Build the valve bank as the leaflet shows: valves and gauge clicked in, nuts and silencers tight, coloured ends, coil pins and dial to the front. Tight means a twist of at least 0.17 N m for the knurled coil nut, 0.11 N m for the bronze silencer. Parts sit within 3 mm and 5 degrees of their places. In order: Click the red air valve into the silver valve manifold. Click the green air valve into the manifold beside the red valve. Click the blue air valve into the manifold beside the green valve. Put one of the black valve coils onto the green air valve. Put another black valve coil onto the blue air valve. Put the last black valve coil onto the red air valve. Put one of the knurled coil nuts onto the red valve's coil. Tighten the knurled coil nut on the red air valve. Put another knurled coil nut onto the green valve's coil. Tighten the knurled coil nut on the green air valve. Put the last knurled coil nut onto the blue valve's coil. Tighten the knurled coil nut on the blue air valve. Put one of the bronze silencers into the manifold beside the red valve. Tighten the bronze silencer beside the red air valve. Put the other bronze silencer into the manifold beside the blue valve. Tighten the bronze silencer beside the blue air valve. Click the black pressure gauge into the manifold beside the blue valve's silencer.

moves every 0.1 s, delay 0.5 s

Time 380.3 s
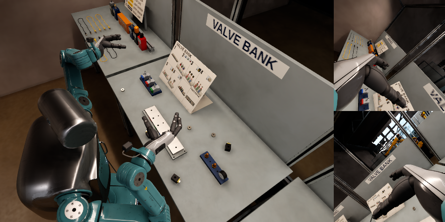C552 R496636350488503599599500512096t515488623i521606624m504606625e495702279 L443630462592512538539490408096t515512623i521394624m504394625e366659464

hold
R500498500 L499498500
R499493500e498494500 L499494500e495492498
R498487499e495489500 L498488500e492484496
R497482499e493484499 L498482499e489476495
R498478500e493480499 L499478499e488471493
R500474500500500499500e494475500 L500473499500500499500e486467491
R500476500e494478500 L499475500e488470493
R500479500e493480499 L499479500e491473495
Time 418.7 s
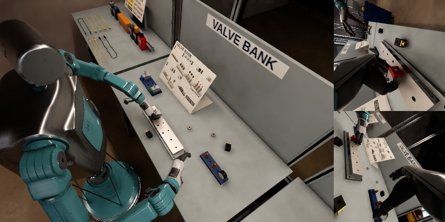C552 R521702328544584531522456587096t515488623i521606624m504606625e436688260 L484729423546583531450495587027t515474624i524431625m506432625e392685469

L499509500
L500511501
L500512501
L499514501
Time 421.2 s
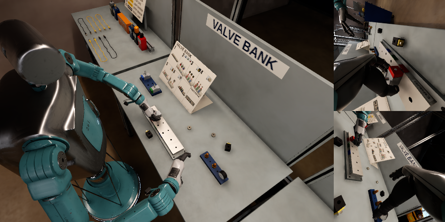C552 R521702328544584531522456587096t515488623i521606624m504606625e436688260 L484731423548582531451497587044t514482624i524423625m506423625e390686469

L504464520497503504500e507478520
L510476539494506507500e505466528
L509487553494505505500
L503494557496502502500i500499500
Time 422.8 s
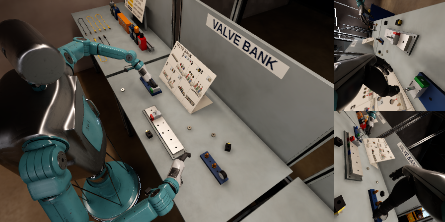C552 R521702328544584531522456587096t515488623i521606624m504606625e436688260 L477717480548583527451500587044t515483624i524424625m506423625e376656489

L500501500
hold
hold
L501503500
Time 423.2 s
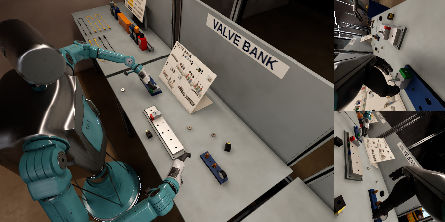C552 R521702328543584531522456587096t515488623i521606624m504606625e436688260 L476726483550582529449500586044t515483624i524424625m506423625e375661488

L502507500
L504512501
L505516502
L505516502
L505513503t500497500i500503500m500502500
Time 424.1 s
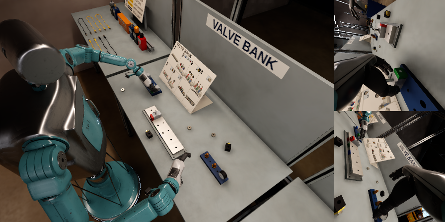C552 R521702328543584531522456587096t515488623i521606624m504606625e436688260 L478733484549582529449500586044t515483624i524424625m506423625e378667485

Lt500497500i500505500m500504500
Lt499497500i500499500m500504500
L500500500t500501500m500504500
Lt500494499i499505499m500502499
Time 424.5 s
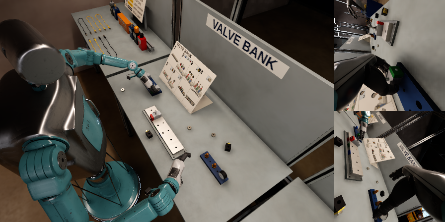C552 R521702328544584531522456587096t515488623i521606624m504606625e436688260 L479735485549582529449500586035t516479624i524429625m506427625e380669484

Lt502479495i498513497m500509497
L500498500t503465487i498520494m499515493
L500494500t504462485i498520494m499517493
L500488500t504462484i497521493m499518492
L500482500m499518493
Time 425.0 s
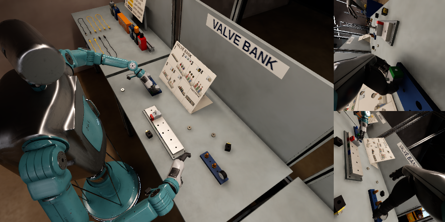C552 R521702328544584531522456587096t515488623i521606624m504606625e436688260 L479736485549582529449500586032t515477624i524430626m506431625e380669484

L501471501499501500500
L502461500
L503453499499501501500
L503450495
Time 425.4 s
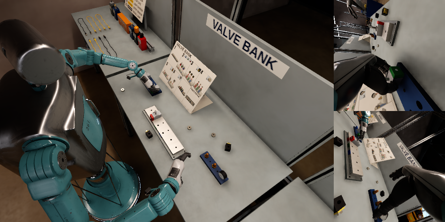C552 R521702328543584531522456587096t515488623i521606624m504606625e436688260 L479734484549582529449500586027t515475624i524432625m506432625e379667484

L505455482500501502500
L507464467500501502500
L510475456499501502500
L511484451
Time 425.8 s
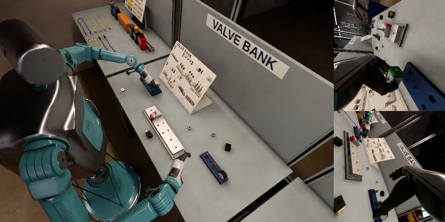C552 R521702328544584531522456587096t515488623i521606624m504606625e436688260 L479723485549582528450500587027t515474624i523432625m506432625e378662487

L511491449499501502500
L511494448499501502500
L512497447499501502500
L512499447499501502500
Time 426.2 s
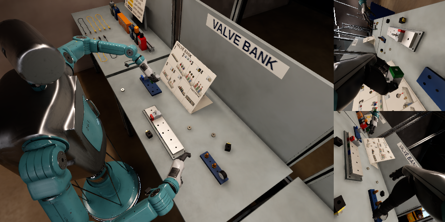C552 R521702328544584531522456587096t515488623i521606624m504606625e436688260 L481705477548583528451499587027t515474624i523432625m506432625e378654490

L511501448499501501500
L510503448499501501500
L508506447
L507509448500500499500
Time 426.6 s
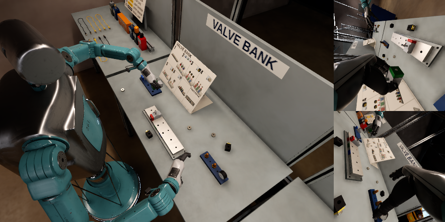C552 R521702328543584531522456587096t515488623i521606624m504606625e436688260 L487700453545585526452498588027t515474624i523432625m506432625e391663486

L505516451500500498500
L502525456500499497500
L498536472501499497500
L495542487501499497500
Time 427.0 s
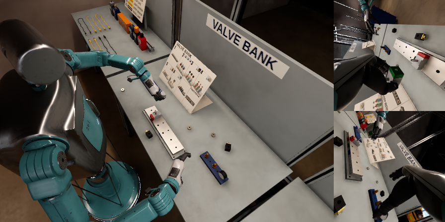C552 R521702328543584531523456587096t515488623i521606624m504606625e436688260 L491701433544586525453498588027t515474624i523432625m506432625e401671480

L493539496501498496500
L493530498501498496500
L495519499
L497510500501500499500
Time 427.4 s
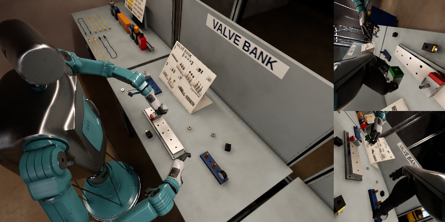C552 R521702328543584531523456587096t515488623i521606624m504606625e436688260 L494708413545585526452499588027t515474624i523432625m506432625e409681467

hold
Lt503463485
hold
hold
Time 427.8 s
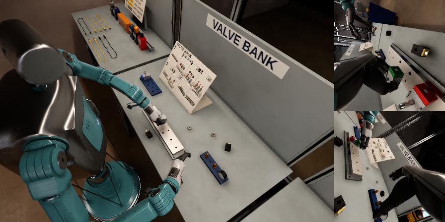C552 R521702328543584531522456587096t515488623i521606624m504606625e436688260 L491724409549582529450500587027t515474624i523432625m506432625e402689462

L501501500
L501503501499501502500
L501504502499501503500
L501504502
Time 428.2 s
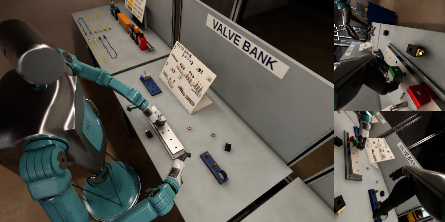C552 R521702328544584531522456587096t515488623i521606624m504606625e436688260 L491726409550582529450500587027t515475624i523432625m506432625e401689462

L500504501
L500505500
L500505499
L499506500
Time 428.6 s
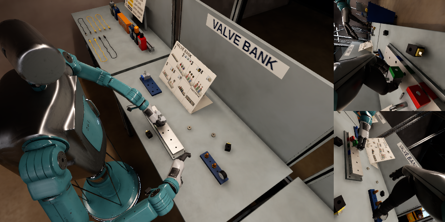C552 R521702328543584531522456587096t515488623i521606624m504606625e436688260 L491727409548583528451499587027t515475624i523432625m506432625e402688462

L500508500
L500510500
L500510500
L499510500
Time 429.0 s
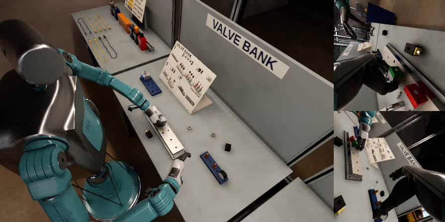C552 R521702328544584531522456587096t515488623i521606624m504606625e436688260 L492729410548583528451499587027t515475624i523432625m506432625e402689462

L499512501
L500514501
L500515501
L500514501
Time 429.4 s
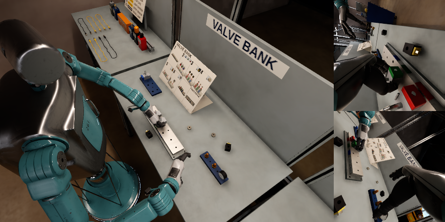C552 R521702328544584531522456587096t515488623i521606624m504606625e436688260 L492730409548583528451499587027t514475624i523432625m506432625e402689461

L500514501
L500514501500501502500
hold
hold
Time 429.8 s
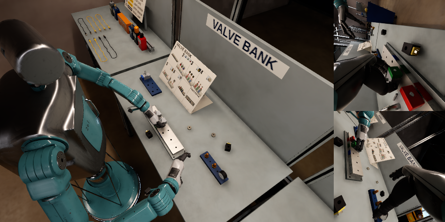C552 R521701328544584531522456587096t515488623i521606624m504606625e436688260 L492731409549583528450500587027t514475624i522433625m506432625e401690461

L500507501t504474492i500513496m500511496
L500501501t501494499i500503499m500503499
L500500501t500501500i500499500m500499500
L500500501t499501500i499499500m500499500
Lt499502500i499498500m500498500
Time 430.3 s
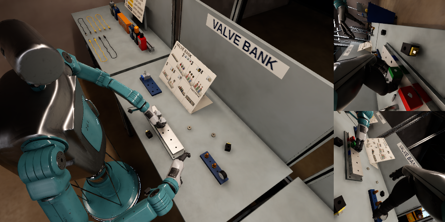C552 R520701328544584531522456587096t515488623i521606624m504606625e436688260 L492732409549582528451500587027t513475624i522433625m506433624e401690461

Lt499502500i500498500m500498500
Lt500507500i500494500m500493500
Lt501505500i501493500m500493500
Lt501503500i501496500m501495500
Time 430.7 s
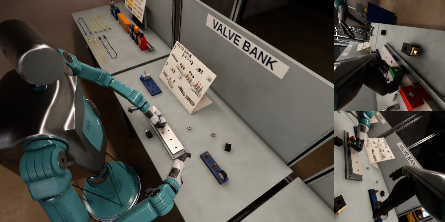C552 R521702328543584531523456587096t515488623i521606624m504606625e436688260 L492731409548583528451499587030t514477624i523432625m506432625e402689461

Lt501501500m501499500
Lt501501500i501501500
Lt502501500e494508492
Le488517482
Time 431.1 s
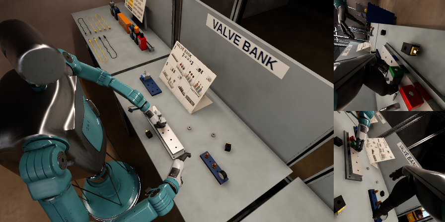C552 R521702328544584531522456587096t515488623i521606624m504606625e436688260 L492731410548583528451499587036t514480624i522428625m506429625e402689462

Le485520475
L500500500e485519471
Lt501502501e486518468
Le487517466
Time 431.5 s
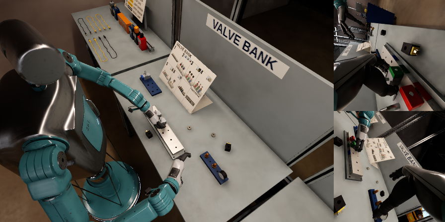C552 R521702328544584531522456587096t515488623i521606624m504606625e436688260 L492731410548583528451499587041t514481624i523424625m507424625e401690460

Le489514467
Lt500502500
hold
hold
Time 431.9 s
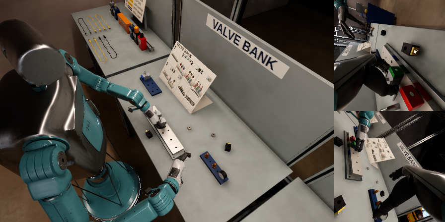C552 R521701328544584531522456587096t515488623i521606624m504606625e436688260 L492731409548584527451499587041t515481624i524425625m507424625e397696452

L498492500
L497482499
L497469499t499501500e506500499
L497461501t500499500
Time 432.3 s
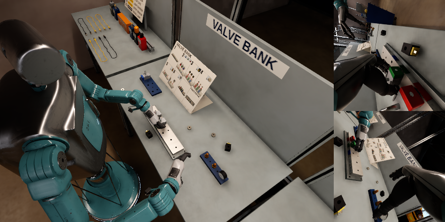C552 R521702328544584531522456587096t515488623i521606624m504606625e436688260 L492731409548583527451499587042t516482625i524425625m507424625e393702440

L495461512
L491468527
L488480539t500499500
L486489546500499499500
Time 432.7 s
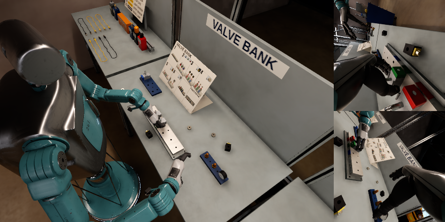C552 R521702328543584531522456587096t515488623i521606624m504606625e436688260 L491728409548583528451499587044t516483625i524425625m507424625e393701441

L485495549e475489528
L485499549e474488526
L485500549e474485526
L485501550e474483525
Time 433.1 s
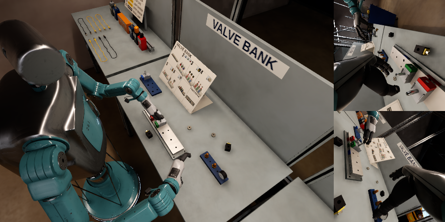C552 R521702328543584531522456587096t515488623i521606624m504606625e436688260 L488711417548583527451499587043t515482625i524425625m507424625e394699449

L485502550e475483522
L485503550t500501500i500499500e476483519
L485502550e478484516
L485502550501499499500
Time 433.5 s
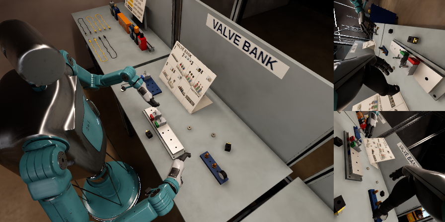C552 R521702328544584531522456587096t515488623i521606624m504606625e436688260 L482709435549583528451500587042t515482625i524425625m507424625e385695458

L485502549
L485502549m500499501
L485503550
L486504550
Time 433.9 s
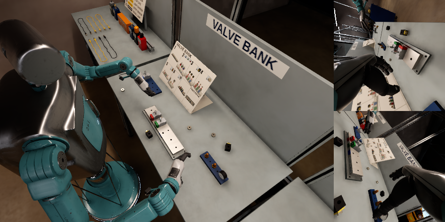C552 R521702328544584531522456587096t515488623i521606624m504606625e436688260 L474710459549583528451500587043t515482625i524424625m507424625e372686469

L485504549
L485505549
L485508549500499500500
L486513546
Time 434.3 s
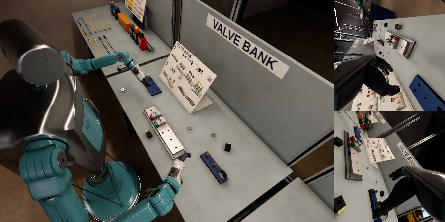C552 R521702328543584531522456587096t515488623i521606624m504606625e436688260 L468710477549582528450500587044t515483625i524424625m507424625e367681473

L489522536501499500500
L493530524
L497529512
L499522504
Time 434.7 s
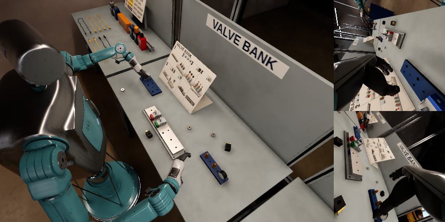C552 R521702328544584531522456587096t515488623i521606624m504606625e436688260 L461712501550582528450500587044t515483625i524424625m507423626e366676477

L500512500
hold
hold
hold
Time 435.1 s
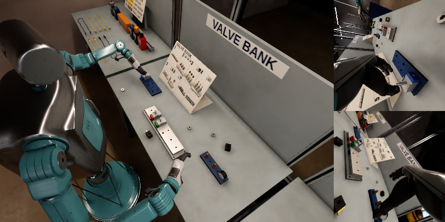C552 R521702328544584531522456587096t515488623i521606624m504606625e436688260 L457721514550582529449501586044t515483625i524424625m507423626e370676477

L501503501
L503507502500500499500
L506512503
L507515504
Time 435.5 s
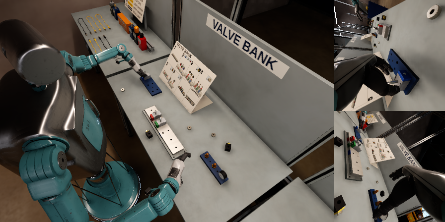C552 R521702328544584531522456587096t515488623i521606624m504606625e436688260 L456727515549582529449500586044t515483625i524424625m507423626e372678476

L506514504500501500500
L505513503t500496500i500503500m500504500
L504509502t500494500i500505500m500506500
L502505501i500505500
